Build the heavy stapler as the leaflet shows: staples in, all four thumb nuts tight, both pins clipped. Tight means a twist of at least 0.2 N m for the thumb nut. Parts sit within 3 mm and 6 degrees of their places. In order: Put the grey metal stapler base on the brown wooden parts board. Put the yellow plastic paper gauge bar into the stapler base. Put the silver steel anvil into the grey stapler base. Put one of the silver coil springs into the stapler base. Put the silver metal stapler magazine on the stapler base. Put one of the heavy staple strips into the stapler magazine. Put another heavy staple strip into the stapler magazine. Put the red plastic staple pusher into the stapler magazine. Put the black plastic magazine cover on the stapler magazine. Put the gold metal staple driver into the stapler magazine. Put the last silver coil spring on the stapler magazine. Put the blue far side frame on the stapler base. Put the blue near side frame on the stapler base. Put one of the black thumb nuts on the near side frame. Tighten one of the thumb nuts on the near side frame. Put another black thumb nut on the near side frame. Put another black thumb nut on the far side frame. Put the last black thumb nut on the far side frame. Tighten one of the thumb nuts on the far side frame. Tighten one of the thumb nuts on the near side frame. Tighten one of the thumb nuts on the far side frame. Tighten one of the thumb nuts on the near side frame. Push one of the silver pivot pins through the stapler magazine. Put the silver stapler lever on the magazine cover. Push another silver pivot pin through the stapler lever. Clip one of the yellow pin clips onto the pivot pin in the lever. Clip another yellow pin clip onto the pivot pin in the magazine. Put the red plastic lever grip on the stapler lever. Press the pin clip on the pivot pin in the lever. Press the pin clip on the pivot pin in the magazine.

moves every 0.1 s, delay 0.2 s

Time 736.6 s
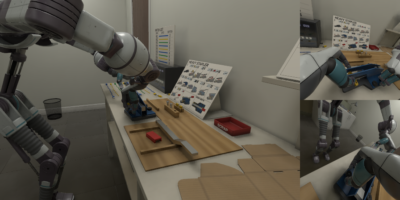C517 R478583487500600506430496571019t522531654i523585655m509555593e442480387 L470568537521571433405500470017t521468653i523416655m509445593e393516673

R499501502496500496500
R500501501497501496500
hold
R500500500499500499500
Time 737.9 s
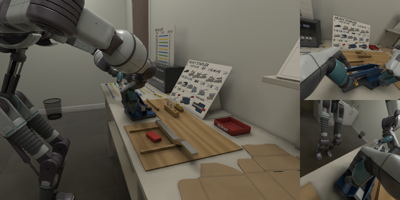C517 R478583487505600500430504572014t522534654i523581655m509555593e443478388 L470568537521571433405500470017t521468653i523416655m509445593e393516673

R500501500i501495500
Ri501495500
Rt500500501i501495500
Rt500501500i500498499
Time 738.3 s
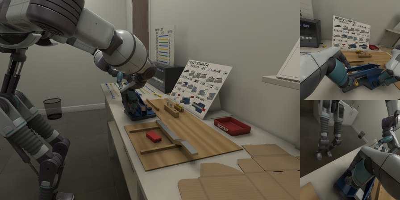C517 R478583487505600500430504572013t522532653i524577655m509555593e443478388 L470568537521571433405500470017t521468653i523416655m509445593e393516673

Rt501513497i502488496m500500498
Rt502525493i504477491m500499496
Rt503533489i505469487
Rm500500496
Ri504469486m500500496
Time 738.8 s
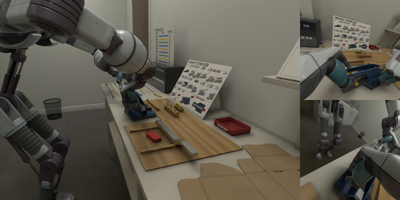C517 R478583487505600500430504572010t522534653i525575655m509554590e443478388 L470568537521571433405500470017t521468653i523416655m509445593e393516673

Rt503531489m500500496
Rt504531489m500500496
hold
Rt505531489m500500496
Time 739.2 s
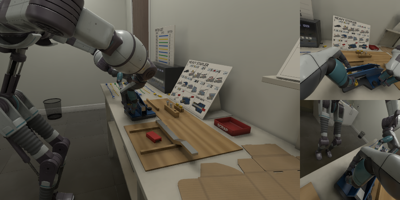C517 R478583487505600500430504572008t521535653i526573655m509554586e443478388 L470568537521571433405500470017t521468653i523416655m509445593e393516673

hold
Rt506531489m500500496
hold
hold
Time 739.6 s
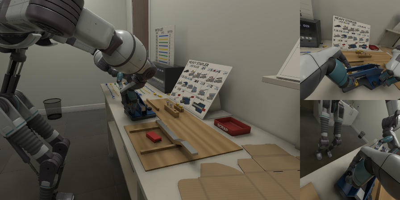C517 R478583487505600500430504572008t521535653i526573655m509554581e443478388 L470568537521571433405500470017t521468653i523416655m509445593e393516673

Rm500502499
hold
R502501501
hold
R503501501
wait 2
R502501501500503500500t505530489i503471487
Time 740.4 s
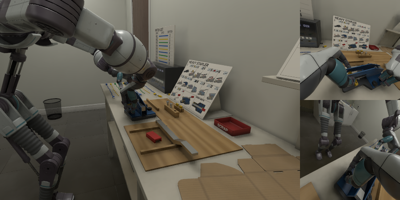C517 R478583487505600500430504572009t521535653i526573655m509556579e443478388 L469568537521571433405500470017t521468653i523416655m509445593e393516673

R503501501500505500500
R503501501500506499500
R502502501500506499500
hold
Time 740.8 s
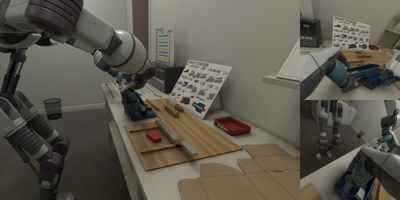C517 R478584487505600500433503574005t523538652i527571654m509556579e442478388 L470568537521571433405500470017t521468653i523416655m509445593e393516673

Rt501529490i502472487
Rt501528490
hold
Ri503473487
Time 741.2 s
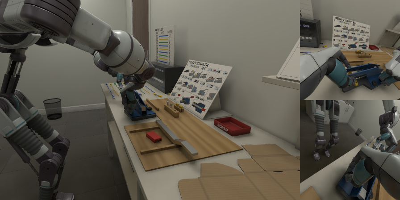C517 R477584486505600499437504577001t525541652i528567653m509556579e441478386 L469568537521571433405500470018t521468653i523415655m509445593e393516673

Rt501529489i504473487
R506500504
hold
Ri504480490
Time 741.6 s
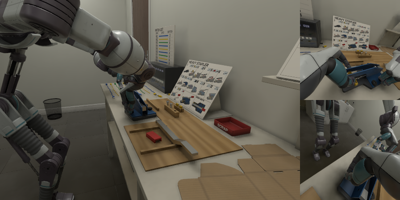C517 R477584486505600499437504577000t528546651i527561651m509556579e441479386 L469568537521571433405500470018t521468653i523416655m509445593e393516673

Rt495521492
hold
Rt491494503i499509503m500498514
Rt491498503i499505504
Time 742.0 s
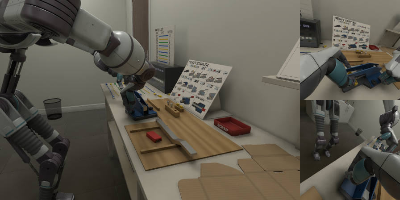C517 R477584486505600499437504577000t531550650i526559652m509556579e441479386 L469568537521571433405500470018t521468653i523415655m509445593e393516673

Rt491498503i498509504
R503499504i498505501
R502499502t493508499e501496501
R501496501t495515495i502488496m500500498
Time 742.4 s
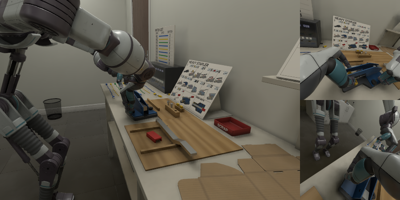C517 R477584486505600499437504577000t528544654i526564654m509554592e441478386 L469568537521571433405500470018t521468653i524414655m509445593e393516673

R499491501t497526489i504476490m500499496
R497486500500500500500t499533484i506468485
R497480500500502500500t499529486m500500496
R496479499501505501500i504472486m500500496
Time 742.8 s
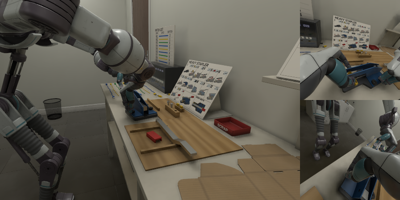C517 R477583486505600499437504577000t527551653i527560653m509554591e440477385 L470569537521571433405500470018t521468653i523416655m509445593e393516673

R495477498502509501500m500500496
R491475496502513501500m500500496e480490481
R489476496502513502500m500500496
R491482497502510502500m500500496
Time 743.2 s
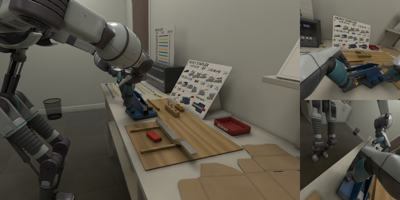C517 R475574486505600500442503581000t524551652i525562654m509554586e436474381 L470568538521571433405500470018t521468653i523416655m509445593e393516673

R496488499502507501500m500500496
R499496499m500501497
R500499500
Rm500502499
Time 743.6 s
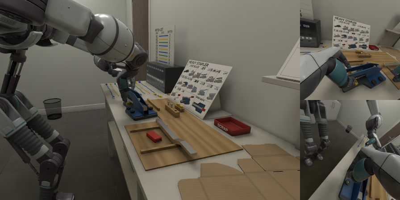C517 R472567484503600501455500589000t524551652i525562654m509554581e429472375 L469568537521571433405500470018t521468653i523416655m509445593e393516673

Rm500501499
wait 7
Rt500523490i504478490
Rt500517494i502490496m500498507
Rt498490502i500519504m499498531
Rt498463504i502551503m498528565
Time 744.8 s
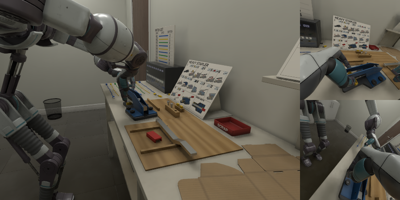C517 R472566484503600502456500590000t524551652i526562654m509556579e429472375 L470568537521571433405500470018t521468653i523416655m509445593e393516673

Rt496446502i504557501m500571567
Rt499446498i506546497m501567544
Rt500466495i507524495
Rt501483496i505511497m501520500
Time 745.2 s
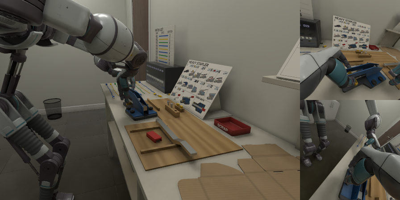C517 R472566484503600502456500590049t522521657i527605659m507577642e429472375 L470568537521571433405500470018t521468653i523416655m509445593e393516673

Rm501512499
hold
Ri500504499
Rm500501500
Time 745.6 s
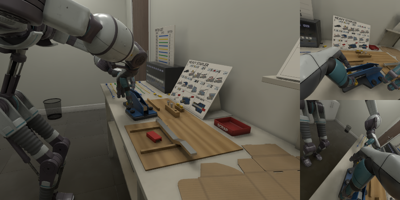C517 R472566484503600502456500590118t522487652i534626655m509627655e429472375 L470568537521571433405500470018t521468653i523416655m509445593e393516673

hold
hold
hold
hold
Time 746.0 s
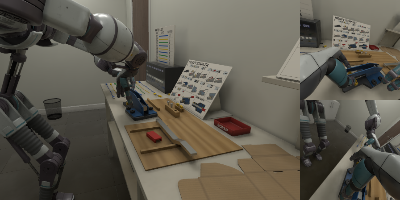C517 R472566484503600502456500590119t522487652i534630654m509630654e429472375 L470568537521571433405500470018t521468653i523416655m509445593e393516673

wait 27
R501501500500499500500t500508501i500495501m500497500
R501501501500498500500t500511501i500492501m500493500
R503502501499496500500t500513501i500489500m500490500
R504504501499494500500t500512500i500490500m500489500
R505505501499492500500t500511500i500490500m500489500
R505505501500492500500t500511500i500490500m500489500e511499510
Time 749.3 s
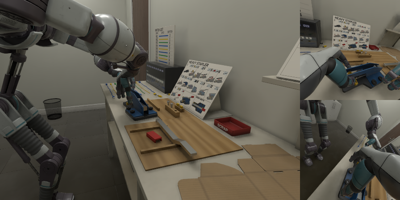C517 R472567484503600501452500588101t522499653i533619655m509622654e430472375 L470568537521571433405500470018t521468653i523416655m509445593e393516673

R505505501500492500500t500511500i500489500m500489500
R505505501499492500500t500512500i500489500m500489500
R505506502499492500500t500512500i500489500m500489500
R506505502499492500500t500510500i500489500m500489500
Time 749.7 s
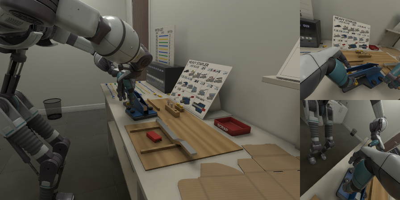C517 R474569485503600502442500582075t522512653i533606655m509608654e434472379 L470568537521571433405500470018t521468653i523416655m509445593e393516673

R505505502499492500500t500508500i500488500m500488500
R505505502499493500500t500508500i500488500m500488500
R504506502499494500500t500507500i500495500m500490500
R504507502499496500500t500501500i500496500m500496500
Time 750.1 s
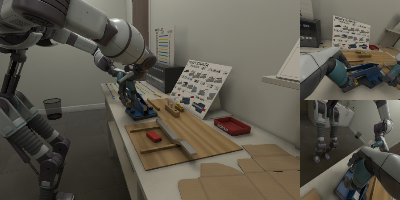C517 R477571486503600501433501575049t522524653i533592655m509594654e438473383 L470568537521571433405500470018t521468653i523416655m509445593e393516673

R504508502500497500500t500502500m500497500
R503508501500499500500i500497500m500499500
R502509501t500508499i500495499m500496499
R503509501t500501500i501500500m500499500e504501505
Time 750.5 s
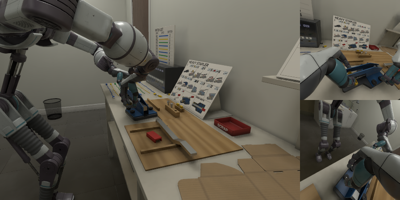C517 R478574486502600501429501571038t522528653i533587655m509587654e442475386 L470568537521571433405500470018t521468653i523416655m509445593e393516673

R504509501i500501500
R504507502m500501501
R502507502
R502504501
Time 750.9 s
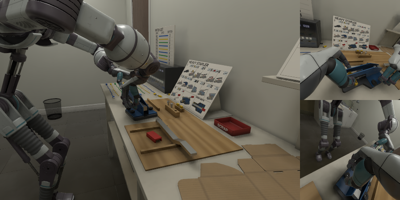C517 R480578487502600500430502571034t522531653i534585655m509585654e443475388 L470568537521571433405500470018t521468653i523416655m509445593e393516673

hold
hold
hold
hold
hold
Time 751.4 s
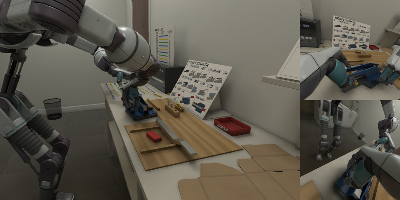C517 R480579487503600500430502571036t522530653i533586655m509586655e444477389 L470568537521571433405500470018t521468653i523416655m509445593e393516673

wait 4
R501501500501500501500
R501503500501500502500
R501505500502500502500
R501506500
R501506500
R501506500
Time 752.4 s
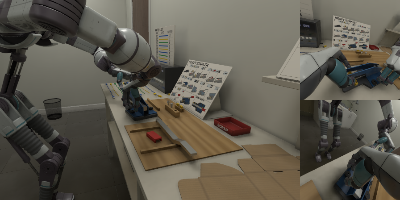C517 R480580487501600502430499571036t522530653i533586655m509586655e444478389 L470568537521571433405500470018t521468653i523416655m509445593e393516673

R501506500
R500505500
R500503500
hold
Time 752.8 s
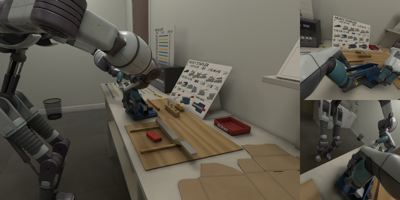C517 R481583487500600502430498571036t522530653i533586655m509586655e444480390 L470568537521571433405500470018t521468653i523416655m509445593e393516673

hold
Rm500501500
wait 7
Rt500503500i500497500m500497500
Rt500505500i500495500m500495500
hold
Rt500504500i500495500m500495500
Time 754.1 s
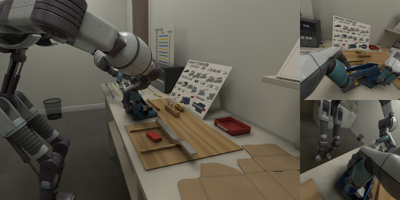C517 R481583487500600503430498571035t522530653i533585655m509586654e444480390 L470568537521571433405500470018t521468653i523416655m509445593e393516673

Rt500504500i500495500m500495500
Ri500495500m500495500
Rt500504500i500495500m500495500
Rt499504500i500500499m500495500
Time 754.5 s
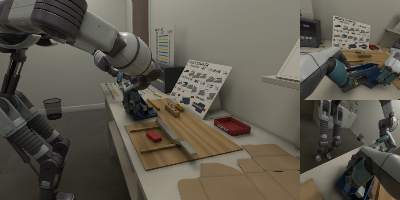C517 R481583487500600503430498571023t522536653i534579655m509579655e444480390 L470568537521571433405500470018t521468653i523416655m509445593e393516673

Rt499499500i500501500m500495500
Rt501510497i499494498m500496498
Rt502520494i498488497m499492496
Rt502523493i498487497m499490495
Rm499490495
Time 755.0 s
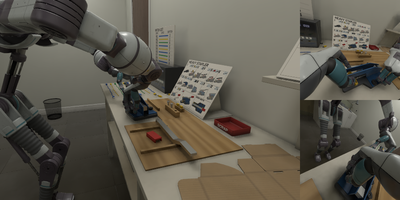C517 R481583487500600503430499571017t522538653i534577654m509575655e444480390 L470568537521571433405500470018t521468653i523416655m509445593e393516673

Rt503524492i498487496m499489495
Rt504527490i498485495m499487494
Rt504530488i498484494m499486493
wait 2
R500500500500504500500
R500500500500508500500e496496495
R500500500500510500500
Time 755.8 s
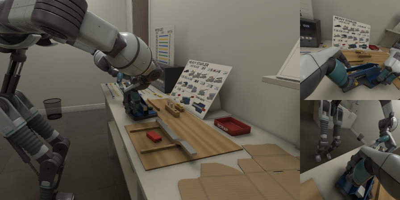C517 R481583487500600503429498571013t521541653i535575655m508574654e444480390 L470568537521571433405500470018t521468653i523416655m509445593e393516673

R500500500500510500500
hold
Rt507529489i496485494
hold
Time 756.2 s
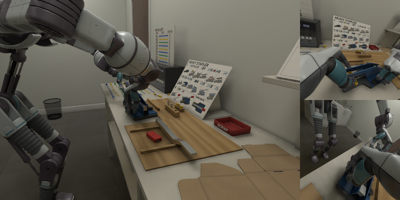C517 R481583487500600502438498579014t520541652i535575654m508575654e442479387 L470568537521571433405500470018t521468653i523416655m509445593e393516673

hold
hold
hold
hold
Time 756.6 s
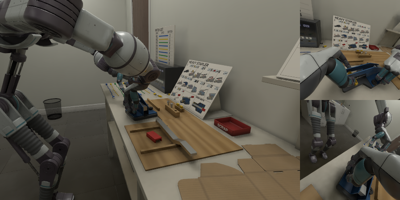C517 R481583487500600502439498580014t520541652i534575654m508575654e442479387 L470568537521571433405500470018t521468653i523416655m509445593e393516673

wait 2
R500500501500505500500
R500500501500509500500
R500500501500511499500t508529488i497484494
R500500501500510499500
R500500501500506500500
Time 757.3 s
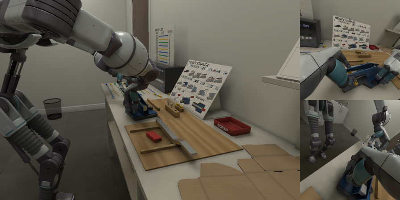C517 R481584487500600502444498583014t520540653i534575654m508574654e441479386 L470568537521571433405500470018t521468653i523416655m509445593e393516673

hold
hold
hold
hold
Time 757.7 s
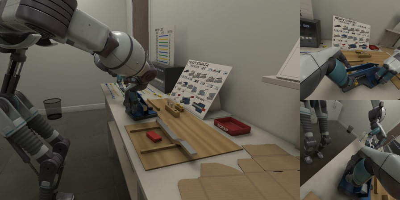C517 R481584487501600502451499587014t521540652i535575654m508574654e439479384 L470568537521571433405500470018t521468653i523416655m509445593e393516673

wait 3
R500499500500505500500
R500499500500509500500e495496495
R500499500500510500500
R500499501500509499500
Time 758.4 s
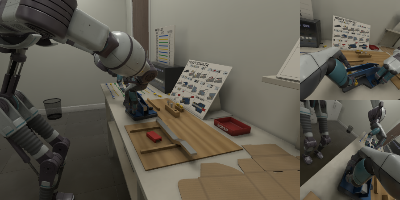C517 R481584487501600502453499588014t521540652i535575654m508574654e439479384 L470568537521571433405500470018t521468653i523416655m509445593e393516673

R500499501500507499500
Rt508530489i496483494
R500499500
hold
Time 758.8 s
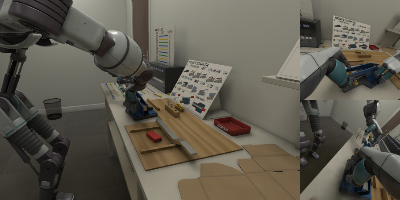C517 R481584487501600502464499593014t521540652i535575654m508574654e437478382 L470568537521571433405500470018t521468653i523416655m509445593e393516673

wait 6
Rt505517495i498491497m500493497
Rt500502500i500499500m500499500
Rt500499500i500501500m500501500
R500500500
Rt500500499i500501499m500501499
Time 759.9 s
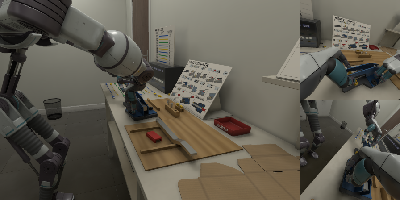C517 R481583487501600502464499593016t521539653i534575655m509574654e437478382 L470568537521571433405500470018t521468653i523416655m509445593e393516673

Rt501500500i500501500
Rt501496500i500504500m500504500
Rt501492500i499509500m500510500
Rm500509501
Rt500496500i499505500m500505500
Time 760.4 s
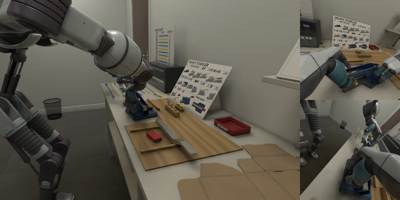C517 R481583487501600502465499594021t520536653i534578655m509577654e437478381 L470568537521571433405500470018t521468653i523416655m509445593e393516673

Ri500501500
hold
Rt500501500
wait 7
R500500500500498500500
R500500499500495500500
